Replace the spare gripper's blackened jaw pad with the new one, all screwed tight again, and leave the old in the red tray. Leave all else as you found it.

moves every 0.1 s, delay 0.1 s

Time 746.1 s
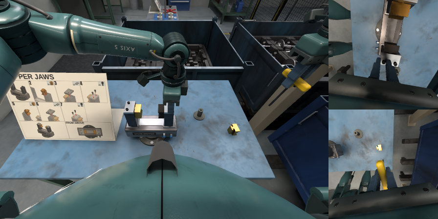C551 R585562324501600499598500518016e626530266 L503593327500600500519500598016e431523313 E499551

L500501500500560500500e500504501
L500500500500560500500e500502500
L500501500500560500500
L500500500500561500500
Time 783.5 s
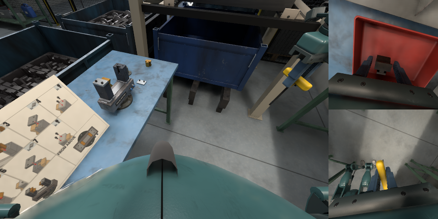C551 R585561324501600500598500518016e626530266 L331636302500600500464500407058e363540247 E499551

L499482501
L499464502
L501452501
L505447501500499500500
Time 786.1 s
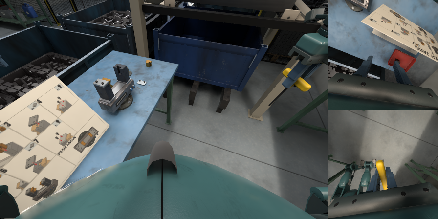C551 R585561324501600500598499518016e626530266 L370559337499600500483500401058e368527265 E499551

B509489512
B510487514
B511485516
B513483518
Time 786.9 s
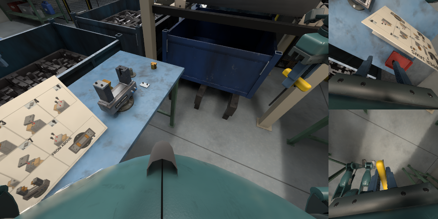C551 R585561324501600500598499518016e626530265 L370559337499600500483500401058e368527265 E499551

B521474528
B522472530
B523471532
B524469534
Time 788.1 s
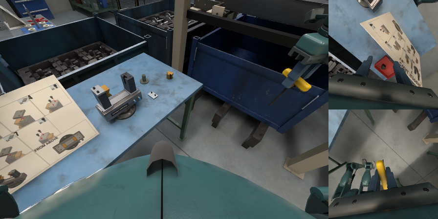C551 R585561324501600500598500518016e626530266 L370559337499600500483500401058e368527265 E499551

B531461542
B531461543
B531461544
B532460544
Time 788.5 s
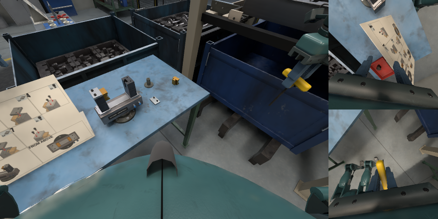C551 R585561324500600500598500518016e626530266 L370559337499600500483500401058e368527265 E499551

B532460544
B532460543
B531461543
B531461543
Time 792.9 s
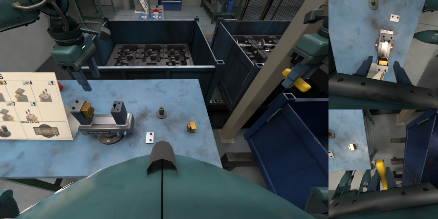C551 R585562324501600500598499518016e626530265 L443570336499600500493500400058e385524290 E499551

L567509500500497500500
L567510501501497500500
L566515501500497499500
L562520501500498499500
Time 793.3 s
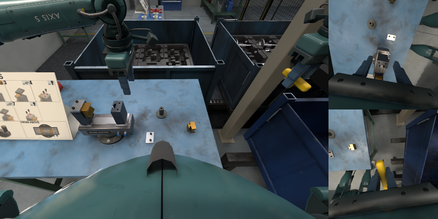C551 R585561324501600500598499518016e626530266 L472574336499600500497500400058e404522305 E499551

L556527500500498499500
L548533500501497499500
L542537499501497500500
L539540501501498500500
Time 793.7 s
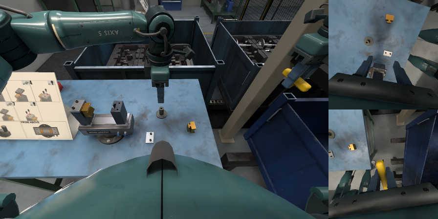C551 R585561324501600500598499518016e626530266 L497585336500600499501499400058e425527313 E499551

L539541502500498499500
L538542501500498499500
L536543500501498500500
L536544499501498500500
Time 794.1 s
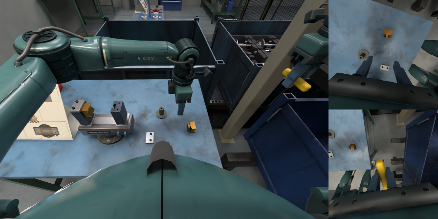C551 R585561324501600500598499518016e626530266 L514602336500600499505499400058e442536314 E499551

L536543499501497500500
L531536500
L524528501501499499500
L512518502
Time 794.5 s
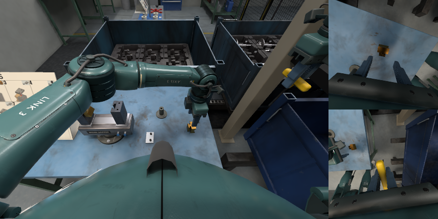C551 R585561324501600500598499518016e626530266 L529620335499600500508500400058e460547311 E499551

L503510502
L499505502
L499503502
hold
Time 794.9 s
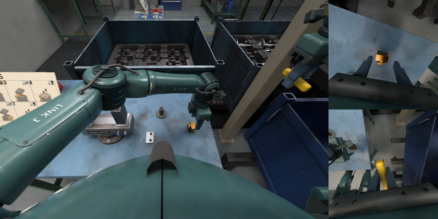C551 R585561324501600500598500518016e626530266 L532625335500600500509500400058e464551309 E499551

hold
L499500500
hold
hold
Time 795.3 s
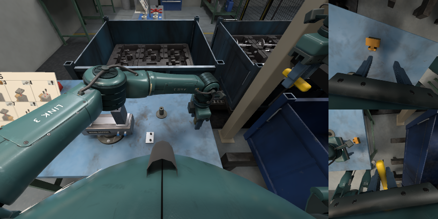C551 R585561324500600500598500518016e626530266 L532625336500600500509500400058e464551309 E499551

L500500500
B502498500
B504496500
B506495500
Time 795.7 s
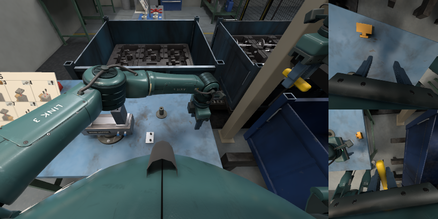C551 R585561324501600500598499518016e627530266 L532625336500600500509500400058e464551309 E499551

B507495500
B507495500
B505495500
B503496500
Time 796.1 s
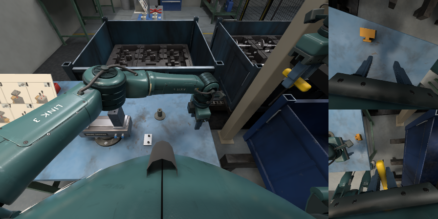C551 R585561324501600500598500518016e626530265 L532625336500600500509500400058e464551309 E499551

hold
hold
hold
hold
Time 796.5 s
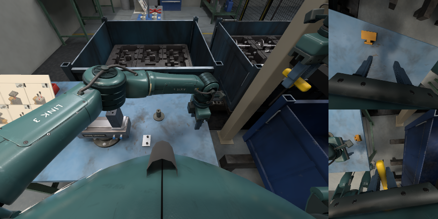C551 R585561324500600500598500518016e626530266 L532625336500600500509500400058e464551309 E499551

hold
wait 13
B500500496
B498499483
B496498466
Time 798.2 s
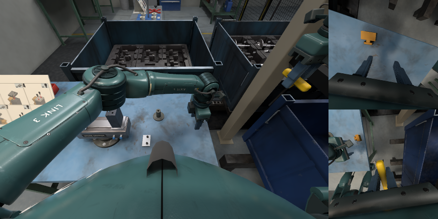C551 R585561324501600500598499518016e626530266 L532625336500600500509500400058e464551309 E499551

B495497450
B494496440
B494496435
B494496436
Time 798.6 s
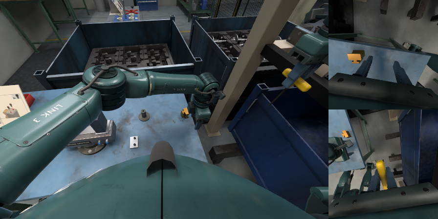C551 R585561324500600500598500518016e625530269 L532625336500600500509500400058e461551309 E499551

B494497443
B495497455
B497498471
hold
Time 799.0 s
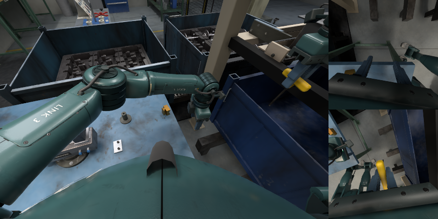C551 R585561324500600500598500518016e626530267 L532625336500600500509500400058e463551309 E499551

hold
L497500502500499500500 B500500500
L485499513500495500500
L470498525500491500500
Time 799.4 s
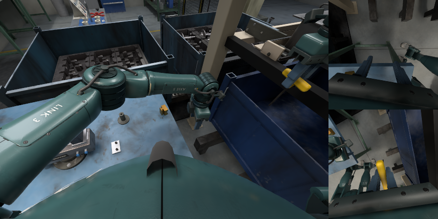C551 R585561324501600500598499518016e626530266 L531625336500600500510500400058e464551309 E499551

L459499534500487500500
L455500537500485500500
L454500537500485500500
L455499534499485500500
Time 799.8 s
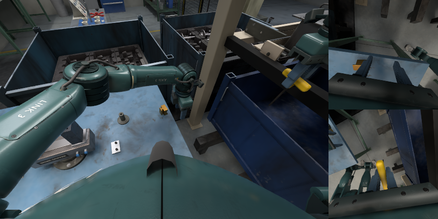C551 R585561324500600500598500518016e626530265 L513625351500600500529500404058e453550312 E499551

L460499531500487500500
L469500526500490500500
L483501515500494500500
L495503504
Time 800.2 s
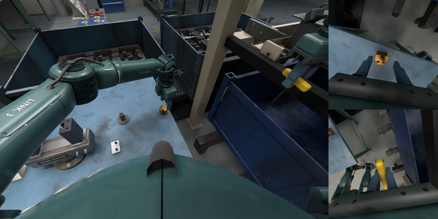C551 R585561324501600500598500518016e626530265 L498625363500600500545499411058e445550313 E499551

L500503500
L500503500
hold
hold
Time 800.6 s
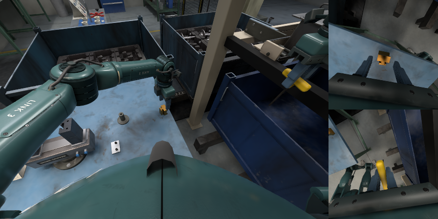C551 R585561324501600500598500518016e626530265 L497626364500600500546500411058e445551313 E499551

hold
L500507499
L500515498500499500500
L501519498
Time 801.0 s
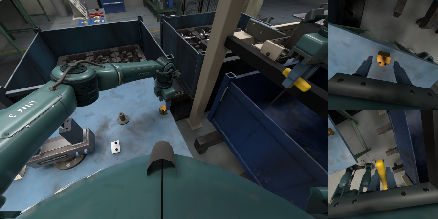C551 R585561324501600500598500518016e626530266 L497628363500600500546500411058e445551313 E499551

L501517498
L500517499
L499515499
L500509500
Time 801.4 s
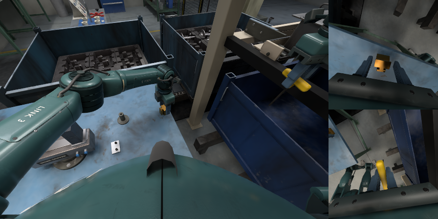C551 R585561324501600500598500518016e626530266 L498636363500600500547500412058e448556312 E499551

L500503500
L500500500
L500500500500500500460
L500500500500500500460
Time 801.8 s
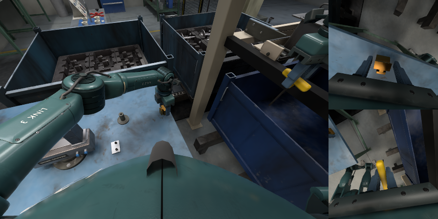C551 R585561324501600500598500518016e626530266 L497637363500600500547500412058e448557311 E499551

L500500500500500500460
L500500500500500500460
L500500500500500500460
hold
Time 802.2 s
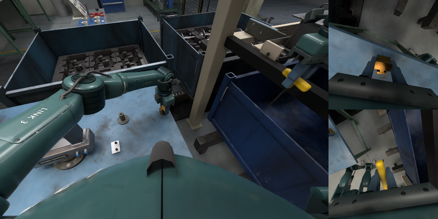C551 R585561324501600500598500518016e626530266 L497637363500600500547500412040e448557311 E499551

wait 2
L500492500
L500483500500502500500
L500472499500513500500
L499462496500527500500
L499451492500541500500
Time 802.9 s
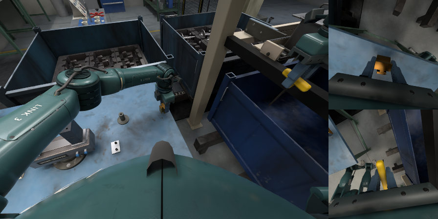C551 R585561324500600500598500518016e626530265 L497631362500600500540500408040e446553312 E499551

L498445489500549500500
L498441488500553500500
L498441488500554501500
L498448487499554501500
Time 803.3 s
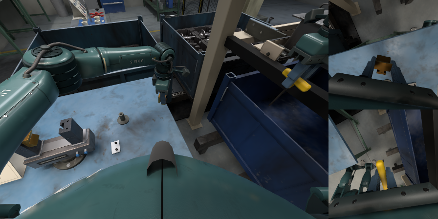C551 R585561324500600500598500518016e626530265 L497609358500600501473501404040e437541314 E499551

L497459486499554500500
L497472485500554500500
L498481483500554500500
L499487481500554500500
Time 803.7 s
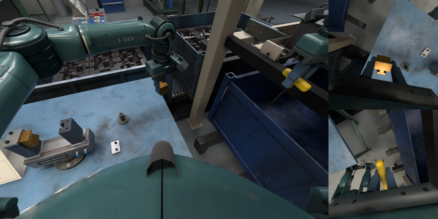C551 R585561324500600500598500518016e626530265 L496591352500600500412500453040e431532314 E499551

L498488482500554500500
L497489482500554500500
L497489482500554500500
L498489481500554500500
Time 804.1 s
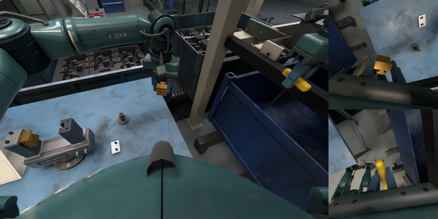C551 R585561324500600500598500518016e626530265 L495585343500600500409500540040e425529313 E499551

L497488480500554500500
L498489480499553500500
L498490481500550500500
L499493485500541500500
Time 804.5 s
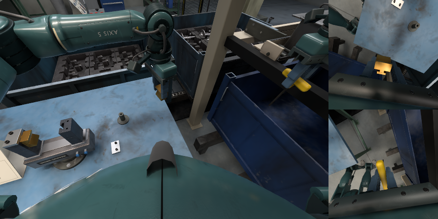C551 R585561324500600500598500518016e626530265 L494581336501600500456500590040e422528312 E499551

L499495490500529500500
L500497495500516500500
L500499498
L500499499
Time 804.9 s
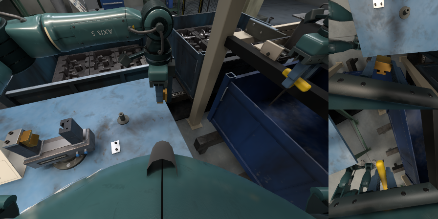C551 R585561324501600500598500518016e626530265 L493579331501600500500500600040e421528312 E499551

hold
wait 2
B500501501
B500505505
B499510510
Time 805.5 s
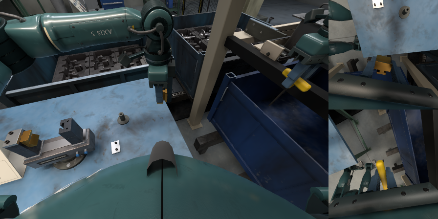C551 R585561324500600500598500518016e626530265 L493579331500600500501500600040e420528312 E499551

B498516514
B498521519
B497525523
B497529527
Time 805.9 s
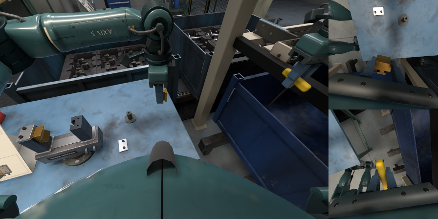C551 R585561324500600500598500518016e626530266 L493579331500600500501500600040e420528312 E499551

B496532530
B496535532
B496536534
B496537534
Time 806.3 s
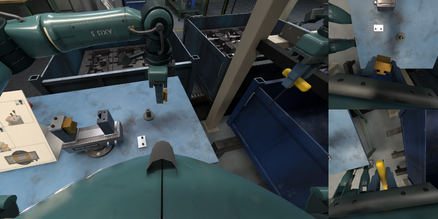C551 R585561324500600500598500518016e624530267 L493579331501600500501500600040e417528311 E499551

B496536534
B496536533
B496534532
B496531529
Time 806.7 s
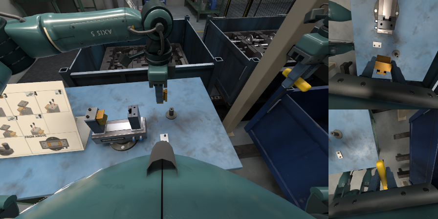C551 R585561324501600500598499518016e626530266 L493579331501600500501500600040e421528312 E499551

B496528526
B497524523
B498520519
B499515514
